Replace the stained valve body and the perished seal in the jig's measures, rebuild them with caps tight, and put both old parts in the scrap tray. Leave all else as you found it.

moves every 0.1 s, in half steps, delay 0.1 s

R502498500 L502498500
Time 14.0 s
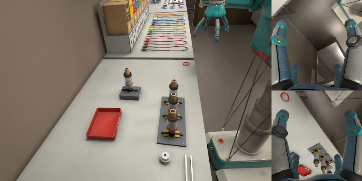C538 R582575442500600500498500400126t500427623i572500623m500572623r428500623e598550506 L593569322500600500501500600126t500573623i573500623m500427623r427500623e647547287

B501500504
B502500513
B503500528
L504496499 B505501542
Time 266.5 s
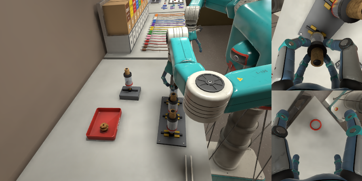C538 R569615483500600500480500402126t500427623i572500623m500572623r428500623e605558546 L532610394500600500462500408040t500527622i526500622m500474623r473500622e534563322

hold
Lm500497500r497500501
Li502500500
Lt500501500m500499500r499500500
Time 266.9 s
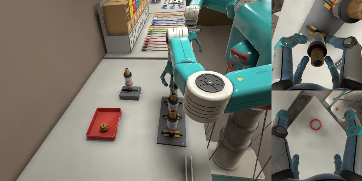C538 R569615483500600500480500402126t500427623i572500623m500572623r428500623e605558546 L532610394500600500462500408055t500534623i534500623m500466623r466500623e534563322

hold
L502496500500506500500
L502496500500516500500
L502496500500530500500
L502496500500544500500
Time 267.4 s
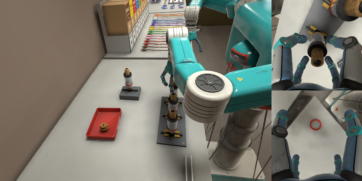C538 R569615483500600500480500402126t500427623i572500623m500572623r428500623e605558546 L532610394500600500451500413055t500535623i535500623m500466623r465500623e534563322

L502496500500558500500
L502496500500570500500
L500496500500584500500
L500496498500598500500
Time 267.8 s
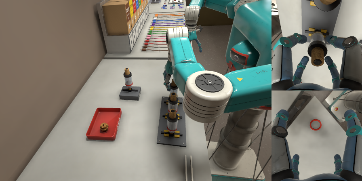C538 R569615483500600500480500402126t500427623i572500623m500572623r428500623e605558546 L532610394500600500414500448055t500535623i535500623m500466623r465500623e534563322

L502496498500606500500
L502498500500608500500
L502498500500608500500
L502496500500608500500
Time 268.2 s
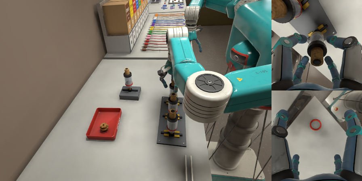C538 R569615483500600500480500402126t500427623i572500623m500572623r428500623e605558546 L532610394500600499403500525055t500535623i535500623m500466623r465500623e534564322

L502496500500608500500
L502496500500608500500
L502498498500610500500
L500498498500610500500
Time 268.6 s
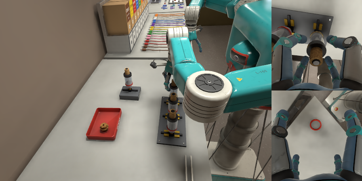C538 R569615483500600500480500402126t500427623i572500623m500572623r428500623e605558546 L532610394500600499451500587055t500535623i535500623m500466623r465500623e534564322

L500496500502608500500
L502496500500608500500
L502496500500608500500
L502496500500608500500
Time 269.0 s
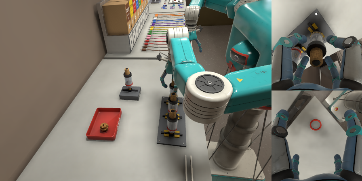C538 R569615483500600500480500402126t500427623i572500623m500572623r428500623e605558546 L532610394500600500529500596055t500535623i535500623m500466623r465500623e534564322

L502496500500608500500
L502496500500610500500
L500496500500610500500
L500498498500608500500
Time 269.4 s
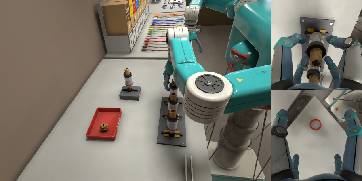C538 R569615483500600500480500402126t500427623i572500623m500572623r428500623e605558546 L532610394500600500589500545055t500535623i535500623m500466623r465500623e534564322

L502498498500608500500
L502496498500608500500
L502494500500610500500
L502496500500610500500
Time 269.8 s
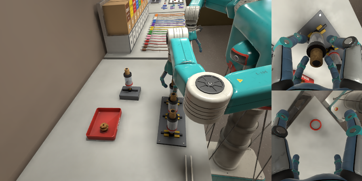C538 R569615483500600500480500402126t500427623i572500623m500572623r428500623e605558546 L532610394500600500594500467055t500535623i535500623m500466623r465500623e534564322

L502496500500602500500
L502496498500592500500
L502496498500578500500
L500496500500564500500
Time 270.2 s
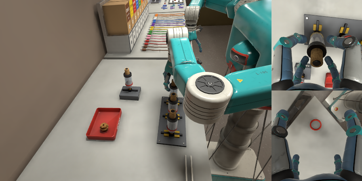C538 R569615483500600500480500402126t500427623i572500623m500572623r428500623e605558546 L532610394500600500552500415055t500535623i535500623m500466623r465500623e535564322

L500496500500550500500
L502496500500538500500
L502496498500524500500
hold
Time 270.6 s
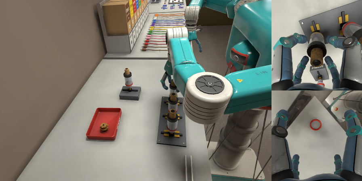C538 R569615483500600500480500402126t500427623i572500623m500572623r428500623e605558546 L532610394501600500525500403055t500535623i535500623m500466623r465500623e534564322

hold
hold
Lt500492500i492500500m500508500r508500500
Lt500489500i488500500m500512500r511500500
Lt500489500i488500500m500512500r511500500
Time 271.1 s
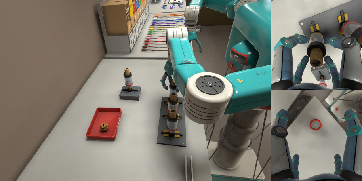C538 R569615483500600500480500402126t500427623i572500623m500572623r428500623e605558546 L532610394501600500524500403043t500528623i529500623m500471623r471500623e535564322

Lt500495500i495500500m500505500r506500500
Lt500491496i486500494m500515494r514500494
Lt500478488i469500481m500532480r531500481
Lt500468478i458500465m500543464r542500466
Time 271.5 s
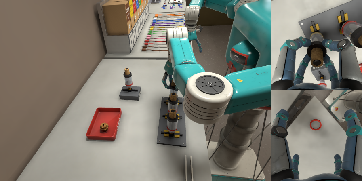C538 R569615483500600500480500402126t500427623i572500623m500572623r428500623e605558546 L532610394501600500524500403033t500523622i523500622m500477622r476500622e535564322

hold
Li460500467m500541467
Lr541500468
Li460500468
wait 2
L502496500500490500500
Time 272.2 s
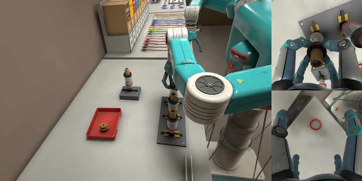C538 R569615483500600500480500402126t500427623i572500623m500572623r428500623e605558546 L532610394501600500525500403031t500522622i522500621m500477622r477500621e535564322

L502494500500478500500
L502494500500462500500
L502496500500450502500
L502496500500436502500
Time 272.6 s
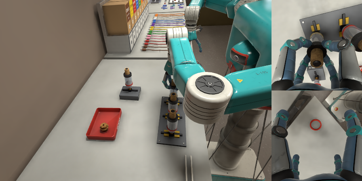C538 R569615483500600500480500402126t500427623i572500623m500572623r428500623e605558546 L532610394501600500544500410031t500522622i522500621m500477622r477500621e534564322

L502496498500422500500
L502496498500408500500
L502496500500398500500
L502496500500392500500
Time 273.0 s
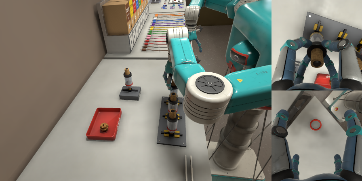C538 R569615483500600500480500402126t500427623i572500623m500572623r428500623e605558546 L532610394500600500588500452031t500522622i522500621m500477622r477500621e534564322

L500494500500392500500
L500496500500392500500
L502496500500390500500
L502496500500390500500
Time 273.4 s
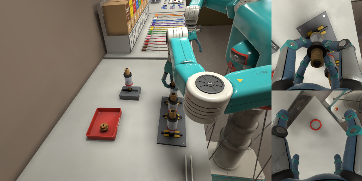C538 R569615483500600500480500402126t500427623i572500623m500572623r428500623e605558546 L532610394500600500596500530031t500522622i522500621m500477622r477500621e534564322

L502496498500392500500
L502496498500392500500
L502496498500390500500
L502496500500390500500
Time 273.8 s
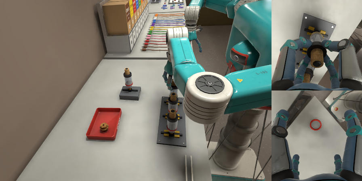C538 R569615483500600500480500402126t500427623i572500623m500572623r428500623e605558546 L532610394500600500545500589031t500522622i522500621m500477622r477500621e534564322

L502496500500392500500
L502498498498392500500
L502498498498390500500
L502496500500390500500
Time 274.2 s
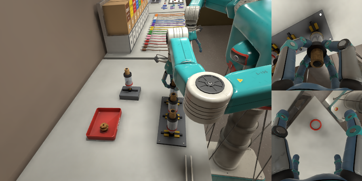C538 R569615483500600500480500402126t500427623i572500623m500572623r428500623e605558546 L532610394500600500466500594031t500522621i522500621m500477622r477500621e534564322

L502496500500392500500
L502496500500392500500
L502496500500390500500
L502496500500390500500
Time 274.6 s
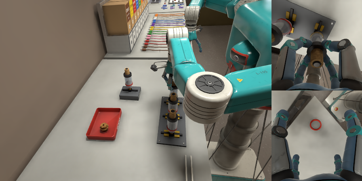C538 R569615483500600500480500402126t500427623i572500623m500572623r428500623e605558546 L532610394500600500409500541031t500522621i522500621m500477622r477500621e534564322

L502496500500392500500
L502496500500392500500
L502496500500392500500
L504496499500402498500
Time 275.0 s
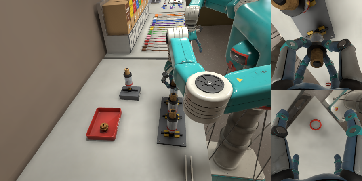C538 R569615483500600500480500402126t500427623i572500623m500572623r428500623e605558546 L532610394500600500407500462031t500522621i522500621m500477622r477500621e534564322

L504496499500414498500
L502496500500428500500
L502496500500442500500
L502496500500456500500
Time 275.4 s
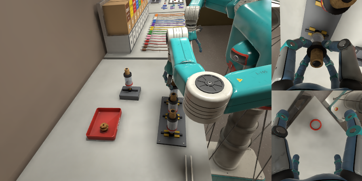C538 R569615483500600500480500402126t500427623i572500623m500572623r428500623e605558546 L532610394500600500445500417031t500522621i522500621m500477622r477500621e534564322

L502496498500470500500
L502496498500484500500
hold
hold
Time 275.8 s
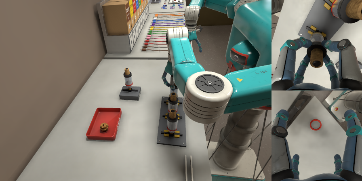C538 R569615483500600500480500402126t500427623i572500623m500572623r428500623e605558546 L532610394500600500462500408031t500522621i522500621m500477622r477500621e534564322

Lt500476486i467499479m500534478r533499479
Lt500491496i487500495m500514495r513500495
Lt500501500i501500500m500499500r499500500
L502496500t500502500i502500500m500498500r498500500
Lt500503500i502500500m500498500r498500500
Lt500503500i503500500m500497500r497500500
Lt500508500i509500500m500492500r492500500
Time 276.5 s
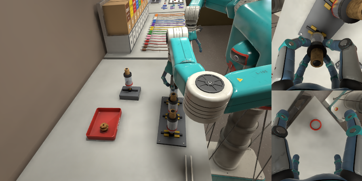C538 R569615483500600500480500402126t500427623i572500623m500572623r428500623e605558546 L532610394500600500462500408038t500526622i525500622m500474622r474500622e534564322

Lt500508501i509500501r491500501
Lr494500501
Lm500497501
hold
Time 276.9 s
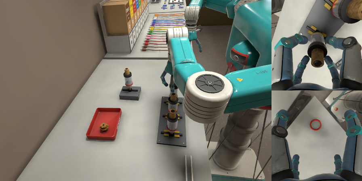C538 R569615483500600500480500402126t500427623i572500623m500572623r428500623e605558546 L532610394500600500462500408054t500534623i534500623m500466623r466500623e534564322

hold
hold
L500496500500510500500
L502496500500524500500
L502496500500538500500t500501500
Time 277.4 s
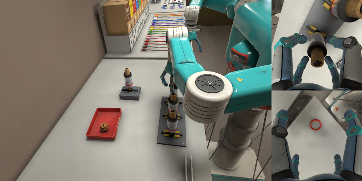C538 R569615483500600500480500402126t500427623i572500623m500572623r428500623e605558546 L532610394500600500454500411055t500534623i534500623m500466623r465500623e534564322

L504496501500550500500
L502494500500564500500
L502494500500578500500
L502496498500592500500e500492498
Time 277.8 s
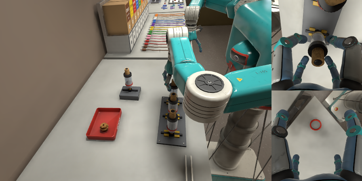C538 R569615483500600500480500402126t500427623i572500623m500572623r428500623e605558546 L532609394500600499419500441056t500535623i534500623m500466623r465500623e534564322

L500498498500602500500
L500496498502606500500
L500496500502608500500
L500494500500608500500
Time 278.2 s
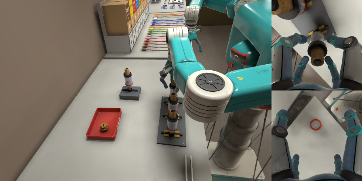C538 R569615483500600500480500402126t500427623i572500623m500572623r428500623e605558546 L532609394500600500401500515056t500535623i534500623m500466623r465500623e534563322

L502496498500608500500
L502496498500610500500
L500496500500610502500
L500496500500608502500
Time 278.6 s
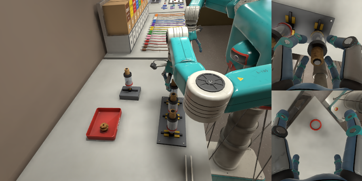C538 R569615483500600500480500402126t500427623i572500623m500572623r428500623e605558546 L532609394500600500443500582056t500535623i534500623m500466623r465500623e534563322

L502496500500608500500
L502496500500608498500
L502498500500608500500
L502498500500610500500
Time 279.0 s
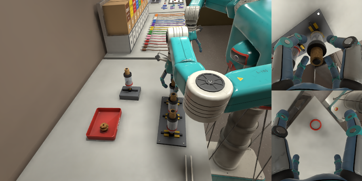C538 R569615483500600500480500402126t500427623i572500623m500572623r428500623e605558546 L532609394500600500519500598056t500535623i534500623m500466623r465500623e534563322

L504496499500610500500
L502494498500608500500
L502496500500608500500
L500496500500608500500
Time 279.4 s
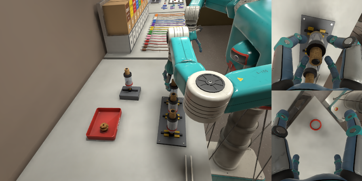C538 R569615483500600500480500402126t500427623i572500623m500572623r428500623e605558546 L532609394500600500584500554056t500535623i534500623m500466623r465500623e534563322

L502496500500608500500
L502496500500608500500
L502496500500610500500
L502496498500610500500
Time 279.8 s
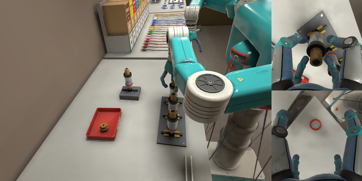C538 R569615483500600500480500402126t500427623i572500623m500572623r428500623e605558546 L532609394500600500597500477056t500535623i534500623m500466623r465500623e534563322

L502496498500608500500
L500496500500596500500
L500496500500584500500
L502496500500572500500
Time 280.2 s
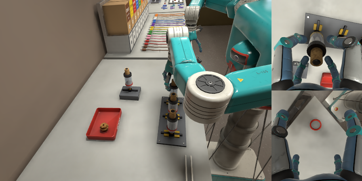C538 R569615483500600500480500402126t500427623i572500623m500572623r428500623e605558546 L532609394500600500558500418056t500535623i534500623m500466623r465500623e534564322

L502496500500558500500
L502496502500544500500
L500496502500532500500
L500496500500516500500
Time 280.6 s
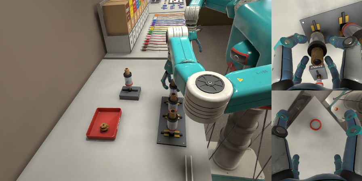C538 R569615483500600500480500402126t500427623i572500623m500572623r428500623e605558546 L532609394501600500526500403056t500535623i534500623m500466623r465500623e534564322

hold
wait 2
Lt500492500i492500500m500509500r508500500
Lt500489500i488500500m500513500r512500500
Lt500488500i488500500m500513500r512500500
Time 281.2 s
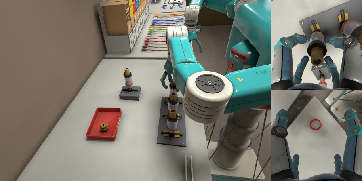C538 R569615483500600500480500402126t500427623i572500623m500572623r428500623e605558546 L532609394501600500524500403048t500531623i531500623m500469624r469500623e534564322

Lt500496499i495500498m500506498r505500498
Lt500486494i479500490m500522489r521500490
Lt500474484i464500475m500537474r536500476
Lt500467477i457500464m500543463r543500465
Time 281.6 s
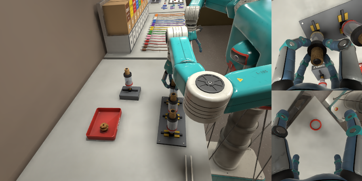C538 R569615483500600500480500402126t500427623i572500623m500572623r428500623e605558546 L532609394501600500524500403033t500524622i523500622m500477623r476500622e534564322

Lt500468478i458500465m500542464r542500466
Lt500469479i459500467m500542465r541500467
hold
hold
L502496500500490500500
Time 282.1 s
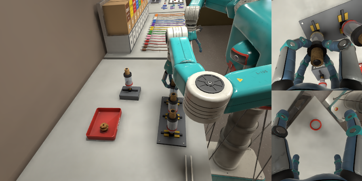C538 R569615483500600500480500402126t500427623i572500623m500572623r428500623e605558546 L532609394501600500524500403031t500523622i522500622m500478622r477500622e534564322

L502494498500476500500
L502494498500462500500
L502496498500450500500
L502496498500436500500
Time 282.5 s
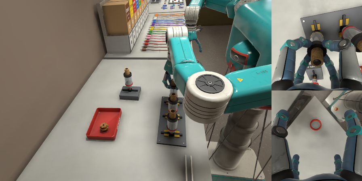C538 R569615483500600500480500402126t500427623i572500623m500572623r428500623e605558546 L532609394501600500549500413031t500523622i522500622m500478622r477500622e534564322

L502494498500422500500
L504494499500408500500
L504494501500398500500
L502494500500392500500
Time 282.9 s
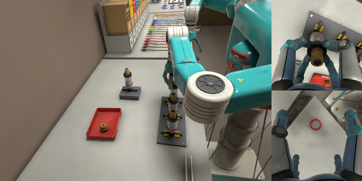C538 R569615483500600500480500402126t500427623i572500623m500572623r428500623e605558546 L532609394500600501592500460031t500523622i522500622m500478622r477500622e535563322

L502496500500390500500
L502496498500392500500
L502494498500392500500
L502494498500390500500
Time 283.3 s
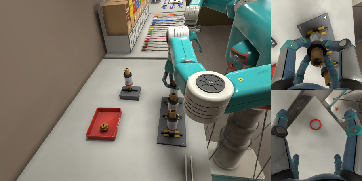C538 R569615483500600500480500402126t500427623i572500623m500572623r428500623e605558546 L532609394499600500592500539031t500523622i522500622m500478622r477500622e535563322

L502496498500390500500
L502496498500392498500
L502496500500392498500
L502496500500390500500
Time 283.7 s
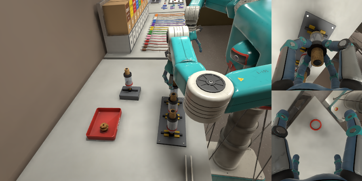C538 R569615483500600500480500402126t500427623i572500623m500572623r428500623e605558546 L532609394500600500536500593031t500523622i522500622m500478622r477500622e535563322

L502496500500390500500
L500496500500392500500
L500496500500392500500
L502496500500392500500
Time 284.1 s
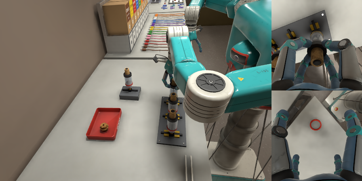C538 R569615483500600500480500402126t500427623i572500623m500572623r428500623e605558546 L532609394500600500457500590031t500523622i522500622m500478622r477500622e534563322

L502494500500392500500
L502496498500390500500
L502496498500390500500
L502496498500392500500
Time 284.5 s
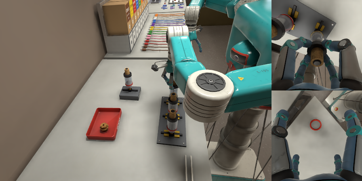C538 R569615483500600500480500402126t500427623i572500623m500572623r428500623e605558546 L532609394500600500405500531031t500523622i522500622m500478622r477500622e535562322

L502494500498392500500
L502494500498392500500
L502494500500392500500
L500494500500402500500
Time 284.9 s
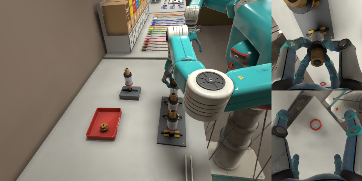C538 R569615483500600500480500402126t500427623i572500623m500572623r428500623e605558546 L532608394500600500412500453031t500523622i522500622m500478622r477500622e534562322

L502494500500414500500
L502494500500430500500
L502496500500442500500
L502496498500456500500
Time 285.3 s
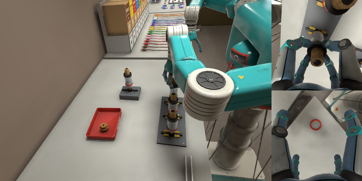C538 R569615483500600500480500402126t500427623i572500623m500572623r428500623e605558546 L532608394500600500449500414031t500523622i522500622m500478622r477500622e534561322

L502496498500470500500
L502496500500484500500
L502496500
hold
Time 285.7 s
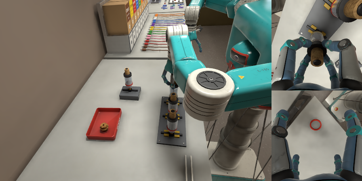C538 R569615483500600500480500402126t500427623i572500623m500572623r428500623e605558546 L532608394501600500462500408031t500523622i522500622m500478622r477500622e534561322

hold
L502494498
L502490500
L502488500
L502488500
L500488500
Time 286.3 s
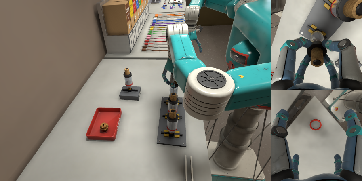C538 R569615483500600500480500402126t500427623i572500623m500572623r428500623e605558546 L532607394501600500461500408031t500523622i522500622m500478622r477500622e534561322

L500488500
L502490500
L502492498
hold
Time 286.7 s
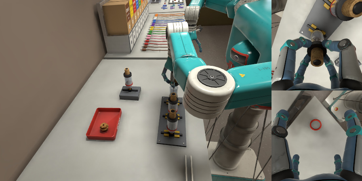C538 R569615483500600500480500402126t500427623i572500623m500572623r428500623e605558546 L532605394501600500461500408031t500523622i522500622m500478622r477500622e534560322

hold
L502496500
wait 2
L502492500
L500486498
L500482498
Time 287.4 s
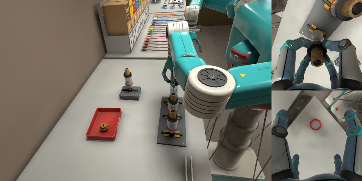C538 R569615483500600500480500402126t500427623i572500623m500572623r428500623e605558546 L532604394501600500461500408031t500523622i522500622m500478622r477500622e534559322

L500478498
L498474498500508500500
L493472495500516500500
L484476485500526500500
